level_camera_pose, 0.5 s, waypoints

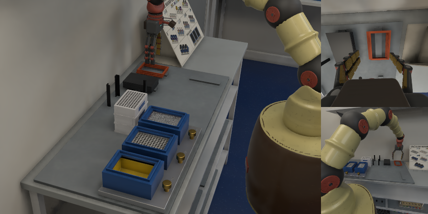R -4 787 1673, 0 100 -2, 33 1 94, 99. Base. Camera 1752, 2 53 85, 100 -3 0
R499697668500600498533501594099 B500500500

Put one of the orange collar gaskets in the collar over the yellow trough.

R498709676500600500533500594099
